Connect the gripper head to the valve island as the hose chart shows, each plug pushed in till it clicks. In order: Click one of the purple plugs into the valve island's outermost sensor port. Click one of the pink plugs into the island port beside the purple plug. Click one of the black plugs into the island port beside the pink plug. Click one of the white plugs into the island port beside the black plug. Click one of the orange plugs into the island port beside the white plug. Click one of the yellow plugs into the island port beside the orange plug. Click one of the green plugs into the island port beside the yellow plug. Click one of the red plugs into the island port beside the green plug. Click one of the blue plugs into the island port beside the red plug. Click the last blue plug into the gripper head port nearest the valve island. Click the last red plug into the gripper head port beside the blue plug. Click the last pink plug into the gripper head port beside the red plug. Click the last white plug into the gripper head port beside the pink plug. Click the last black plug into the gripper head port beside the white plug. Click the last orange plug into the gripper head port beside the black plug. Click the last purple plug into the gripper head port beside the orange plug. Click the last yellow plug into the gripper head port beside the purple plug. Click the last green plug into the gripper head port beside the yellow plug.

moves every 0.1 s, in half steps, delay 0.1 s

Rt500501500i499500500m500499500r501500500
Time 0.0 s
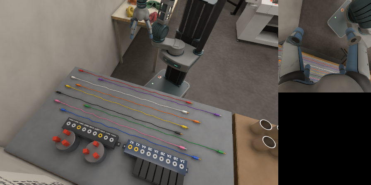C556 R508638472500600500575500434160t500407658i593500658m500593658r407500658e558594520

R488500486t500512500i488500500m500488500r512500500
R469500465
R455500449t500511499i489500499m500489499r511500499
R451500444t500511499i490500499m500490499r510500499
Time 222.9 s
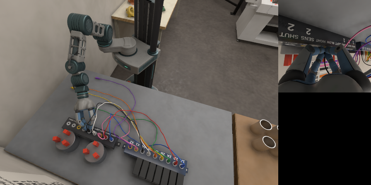C556 R435685317517560421579444474007t500488658i512500657m500514658r486500658e430598419

R500516500547500509500m500467477
R500510500551500511500r533500478
R500508502543500508500m500466476r533500477
R499508504527502506500t500501500i499500500m500469479r530500480
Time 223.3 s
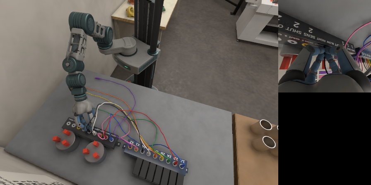C556 R435685316513580442582458460007t500488658i513500658m500515658r485500659e434595415

R499508506516502502500t500505500i495500500m500489495r511500495
R499504506m500495498r505500498
R499500506t500506499i494500499m500497498r503500498
R499498504t500507499i492500499m500497498r503500498
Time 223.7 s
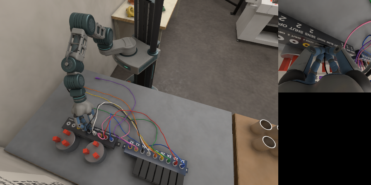C556 R435685317511584447582462457006t500490659i511500659m500516659r485500659e435594414

Rt500508499
Rt500508498i491500498
R500498498t500509495i489500494m500493497r508500497
Rt500516491i478500487m500483492r518500491
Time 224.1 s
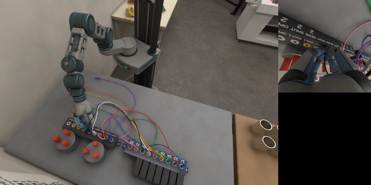C556 R435684318511584448582462457003t500491661i511500661m500513658r486500658e435594414

Rt500522486i469500479m500474485r527500484
Rt500525484i464500475m500471481r530500480
Ri464500474r529500480
Rt500525484
hold
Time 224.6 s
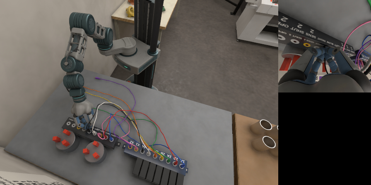C556 R435684317511584448582462457000t500492660i510500660m500509656r490500657e435594414

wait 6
R500500502t500522485i467500476m500476483r526500482
R499498504t500511491i481500486m500487491r515500490
R499492510t500496497i500500495m500502499r499500498
R496484516t500496499i503500498m500504502r498500501
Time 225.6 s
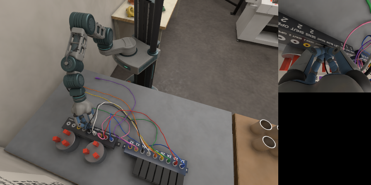C556 R435684318511584448582462457000t500491658i510500659m500509656r489500657e435594414

R492470529t500487500i512500499m500513502r489500501
R485458544502498502500t500489500
R477454563509492509500
R468456580518484515500i503500500
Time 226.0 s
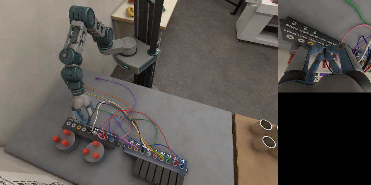C556 R432676327510586449584465458024t500478657i522500658m500521658r479500657e435588424

R460462595529476524500
R452470604536470531500
R452480610540468534500
R450490610543466537500
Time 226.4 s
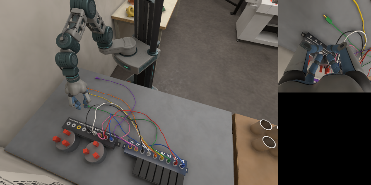C556 R423670349499596471595492471026t500478657i522500658m500523658r478500657e436582434

R447498612547464539500
R448504610549462541500
R450512610549462541500
R450520608548460543500
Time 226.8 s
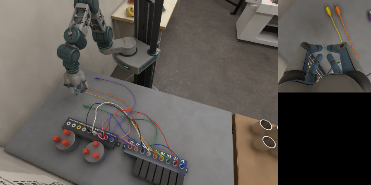C556 R411670373476597499597524500026t500477657i522500658m500523658r478500657e441579438

R450530606550460544500
R451538600550462544500
R460546583545466541500e526520461
R468548564537470536500e525528455
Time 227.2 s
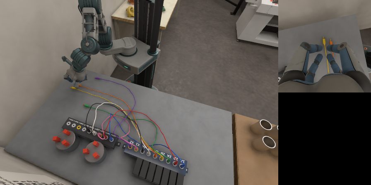C556 R401678394447583518582544537026t500477657i522500658m500523658r478500657e446581434

R480544540525480524500
R491536519512490512500
R497522508
hold
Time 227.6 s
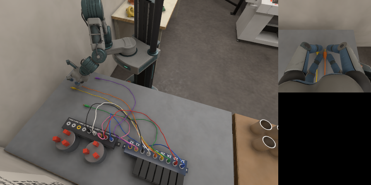C556 R398684400437574522573548549026t500478657i522500658m500523658r478500657e448584428

hold
hold
R500516498
R502534498
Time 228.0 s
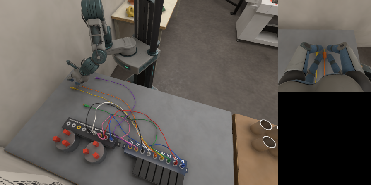C556 R398686400437574522573548549026t500478657i522500658m500523658r478500657e448585427

R502542500
R502542500
R500534500
R500524500
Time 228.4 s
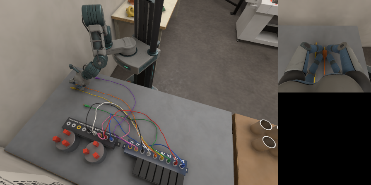C556 R398694400437574522573548549026t500478657i522500658m500523658r478500657e449588422

R500512500
hold
hold
Rt500505500i495500500m500494500r505500500
hold
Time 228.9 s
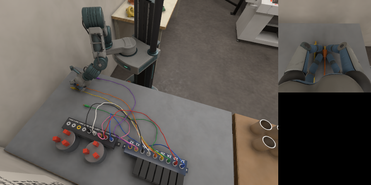C556 R398696400437574522573548549026t500478657i522500658m500523658r478500657e449590420

Rt500505500i494500500m500494500r505500500
Rt500505500i494500500m500494500r505500500
Rt500505500i494500500m500493499r506500500
Rt500505500i494500500m500492499r507500499
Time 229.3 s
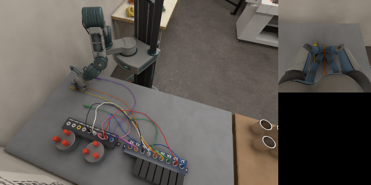C556 R398696400437574522573548549012t500486658i514500658m500517659r482500659e449590420

R500500500502500500500t500505500i494500500m500491499r508500499
Rt500505500i494500499m500491498r509500498
Rt500506500i494500499m500491498r509500498
Rt500506499r510500498
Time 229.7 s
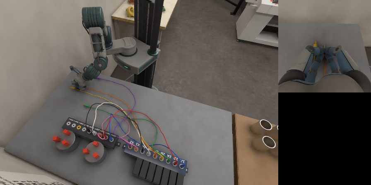C556 R398695400437574522573547550006t500489659i511500659m500514660r484500660e449590420

Rt500505497i492500496m500489495r511500495
R498502502t500507496i490500495m500487494r513500494
R498500502t500506497r512500494
Rt500504498i494500497m500490495r510500495
Rt500500498i499500498m500494496r506500496
Rt500497499i503500499m500498497r503500497
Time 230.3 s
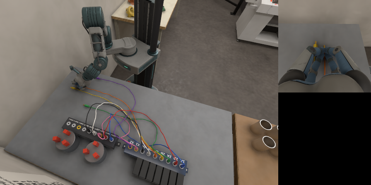C556 R398695400437574522573547550005t500490658i511500659m500514660r485500660e449590420

Rt500497499m500498497
Ri502500499m500497497r505500497
Ri500500499m500496497
R500494500m500495497r506500497
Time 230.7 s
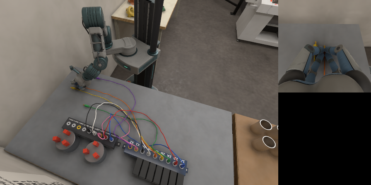C556 R398695400437574522573547550010t500487657i513500658m500515659r485500659e449590420

R500486500t500501500m500494497r506500497
R500478498m500493496r507500496
R502470498i499500500
R502466498m500492496r508500496
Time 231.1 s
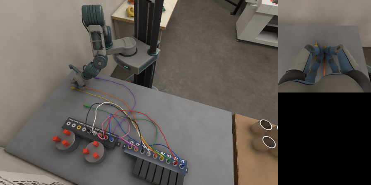C556 R398691399437574522573547550009t500487658i513500657m500515658r485500658e449588423

R504466501r509500496
R502478500m500491496
Rm500490496r510500496
hold
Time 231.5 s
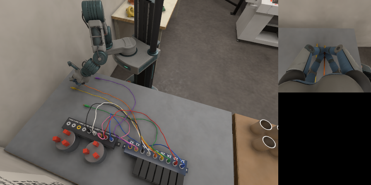C556 R399686399437574522573547550009t500487658i513500658m500515658r485500658e449585426

Rm500489495r511500495
Rm500488495
R501490490497502495500m500488494r512500494
R504474472489506490500m500487494r513500494
R505462452479512481500
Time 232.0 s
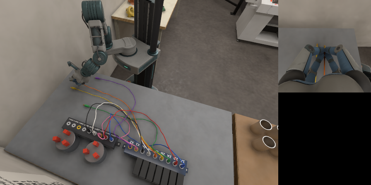C556 R399686399438575522574547549008t500487658i513500658m500515659r485500659e448585426

R506456434466518471500m500486493r514500493
R503458426459524466500
R501464423455524461500r515500493
R503470424455524461500m500485492r515500492
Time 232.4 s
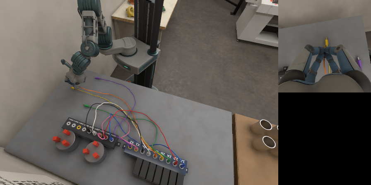C556 R400677384458590508589539526008t500487658i513500658m500515659r485500659e441580436

R501474425455524461500
R502480428455526461500m500484492r516500492
R502486428453526459500m500484491r516500491
R504490428453524459500m500483491r517500491
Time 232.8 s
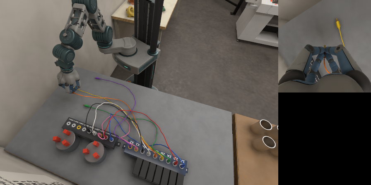C556 R402672367483597484599517499008t500487658i513500658m500515659r485500659e434581441

R506492428453524459500e456518512
R509496426451524459500m500482490r517500490
R511502427451524459500r518500490
R515506423453524459500
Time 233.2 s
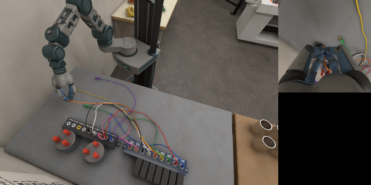C556 R403671351504589454597486481008t500487658i513500658m500514659r486500659e425584441

R519512422453526459500m500481490
R521516426455524461500m500481489r519500489
R524520433459522466500
R531528438469516475500m500480489r520500489
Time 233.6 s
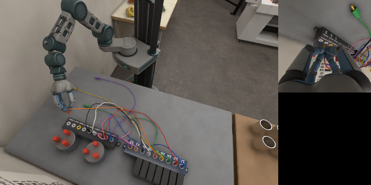C556 R407672334515567427585454475008t500487658i513500658m500514659r486500659e419591435

R540536445484508486500m500480488r520500488
R549534457m500479488r521500488
R555526470
R555514480m500478487r522500487
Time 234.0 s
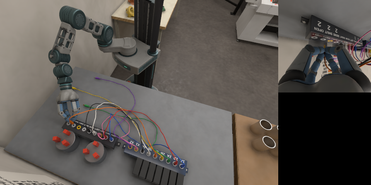C556 R416678323516558420579444476008t500487658i513500658m500514659r486500659e421595426

R549508485
R540506488
R530504490m500477486r523500486
R519502493
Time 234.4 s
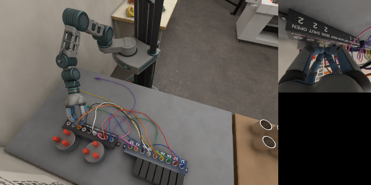C556 R425680320516558420579444475008t500487658i513500658m500515659r486500659e426595423

R511500496m500476486
R504500499m500476485r524500485
hold
Rm500475485r525500485
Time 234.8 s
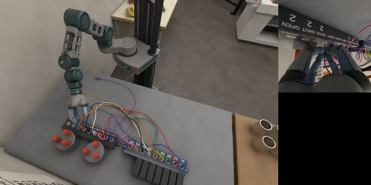C556 R427680319516558420579444475008t500487658i513500658m500514659r486500659e427594423

Rm500475484r525500484
Rm500474484
Rr526500484
R498504502502500498500m500474483r526500483
R498508502505500497500m500473483r527500483
R498508500
R500506500m500472482r527500482
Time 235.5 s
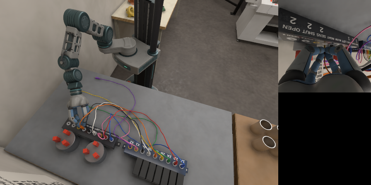C556 R427681320517559421578443474008t500487658i513500658m500514659r486500659e426595422

R502504500r528500482
R500506500
R500506500m500471481r528500481
R500504500r529500481
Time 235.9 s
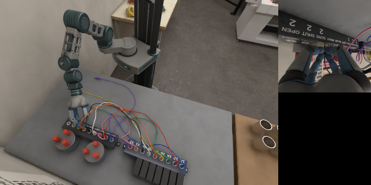C556 R427683319517559421578443474008t500487658i513500658m500514659r486500659e426596421

hold
R500502500m500470480r529500480
R500502500r530500480
hold
Rm500469479r530500479
R500504500r531500479
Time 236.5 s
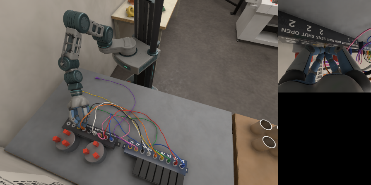C556 R427683320517559421578443475008t500487658i513500658m500514658r486500658e426596421

R500510500
R500516502m500468478r531500478
R500520502r532500478
R500524502504500501500
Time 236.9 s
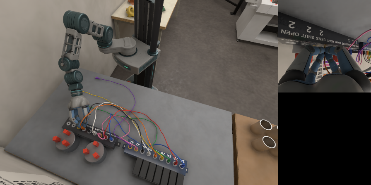C556 R427684320517558420578443475008t500487658i513500658m500514658r486500658e425597421

R500524502506500501500m500467477r532500477
R500524500518500503500
R500522500531500507500r533500477
R500516500543502510500m500466476r533500476
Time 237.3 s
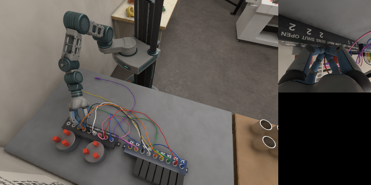C556 R427685319516565426579447471006t500489657i511500657m500514658r486500658e427596419

R500512502549502509500
R500508502541502508500
R497508504527500506500m500465475r534500475
R497508506516500502500t500505500i495500500m500488494r512500494
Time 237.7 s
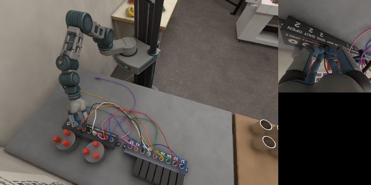C556 R427684319512582444582460459008t500487658i512500658m500515659r485500658e431593415

R497504506m500495498r505500498
R499502506t500506500i494500500m500497499r503500499
R500498502t500507499i492500499
R500496502t500508498i491500498
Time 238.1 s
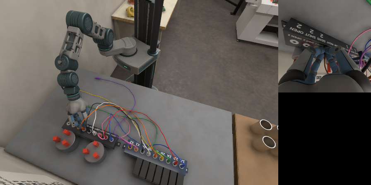C556 R427685320512584447582461457006t500490660i510500660m500515659r485500659e432593415

Rt500506497i492500496m500493497r507500497
Rt500513493i482500489m500483492r516500492
Rt500520488i471500481m500474485r526500485
Rt500525484i465500475m500470479r531500479
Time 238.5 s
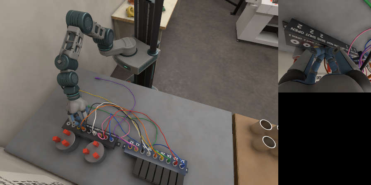C556 R427684321512584447582462457000t500491659i510500660m500510657r489500657e432593415

Rt500524485m500471480r530500480
R500500500t500516489i475500483m500480486r521500486
R499498504t500502495i494500492m500496495r505500495
R499492508t500492498i507500497m500507500r494500500
R498484516t500495500i504500499m500504501r497500501
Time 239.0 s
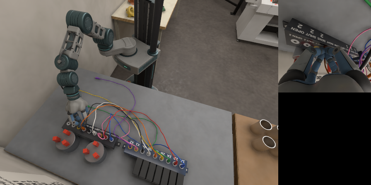C556 R427684321511584447582462457002t500490657i511500658m500511656r489500656e432592416

R495470532t500489500i511500500m500511501r490500501
R493458549502500502500m500509501
R493452574509492509500t500494500r493500500
R496454594520482517500
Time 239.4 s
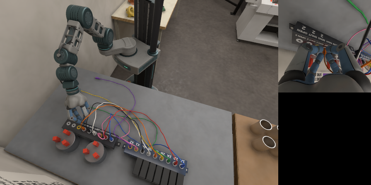C556 R426677329510585448583463457023t500479657i521500657m500521657r480500657e433586426

R500462611528474526500
R503470622536468533500
R506480626539464536500
R506490628541462536500
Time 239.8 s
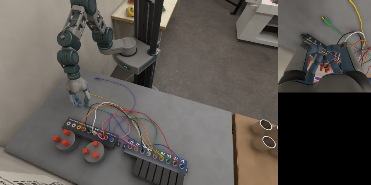C556 R426669353501594467595489470025t500478657i523500657m500522657r478500657e439578441

R507500630545462539500
R509506631546460543500
R512514629546458543500
R512522629548458543500
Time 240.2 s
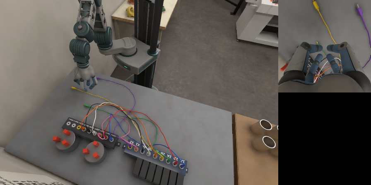C556 R426669377482598490598517495025t500478657i523500657m500522657r478500657e444576449

R512530629548458545500
R513538621548458547500
R509546602544460543500e546514462
R507550580537468536500e558526460
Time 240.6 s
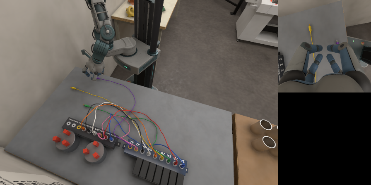C556 R428676407448585511581544538025t500478657i523500657m500522657r478500657e451576448

R502548553525480522500e553528467
R502538527513490510500e534520477
R501522508506496503500e514508486
Re503502494
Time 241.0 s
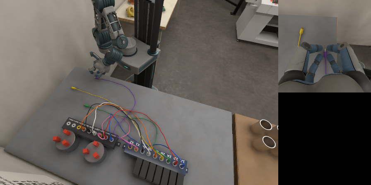C556 R428685417435574516568548555025t500478657i523500657m500522657r478500657e459580443

R500500500
hold
hold
R500516500
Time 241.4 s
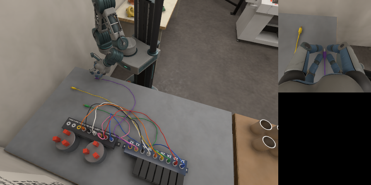C556 R428685417435574516568548555025t500478657i523500657m500522657r478500657e459580443

R500532500502498500500
R500542498
R500540498
R500532500
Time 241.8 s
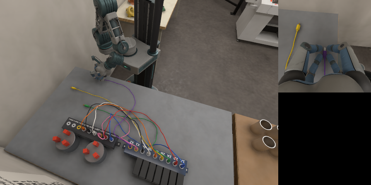C556 R428692417435574516568547556025t500478657i523500657m500522657r478500657e462582439

R500524502
hold
R500504500
hold
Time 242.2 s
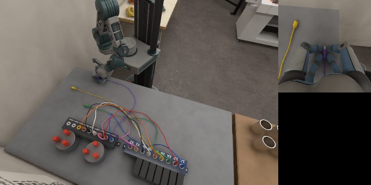C556 R428696417435574516568547556025t500478657i523500657m500522657r478500657e464585435

Rt500505500i495500500m500495500r505500500
hold
Rt500505500i495500500m500495500r505500500
Rt500505500i495500500m500494500r505500500
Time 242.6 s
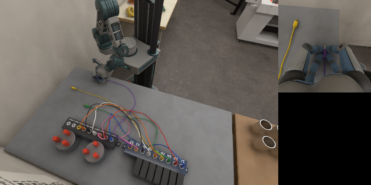C556 R428696417435574516568547556018t500483658i518500657m500519658r481500658e464585435

Rt500505500i495500500m500494499r506500499
Rt500505500i495500500m500493499r507500499
Rt500505500i495500500m500492499r508500499
Rt500505500i495500500m500491498r508500498
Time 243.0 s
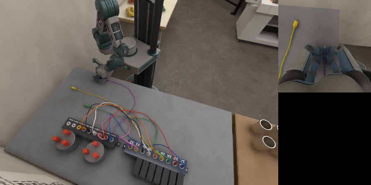C556 R428696417435574516568547556010t500489658i513500658m500518660r482500660e464585435

Rt500506500i495500500m500490498r510500498
Ri494500499m500489497r511500497
Ri493500499m500488497r511500497
R498500500t500506497i493500497m500489495r511500495
R498498500t500507496i491500495m500487493r513500493
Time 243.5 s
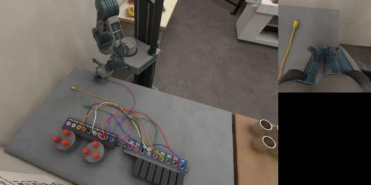C556 R429696417435574516568547556007t500491659i511500660m500517662r483500661e464585435

Rt500504497i494500496m500489494r511500494
Rt500499498i499500498m500495497r506500497
Rt500496499i502500499m500497498r503500498
Rt500496499
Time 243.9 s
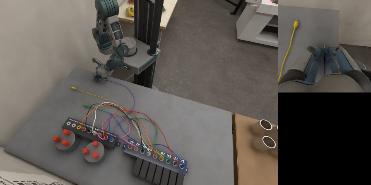C556 R428695417435574516568547556006t500490658i512500659m500515660r485500660e464585435

Ri501500499m500497497r504500497
Rt500499500i500500499m500496497r505500497
R500494500m500495497r506500497
R500488502t500501500i499500500r506500497
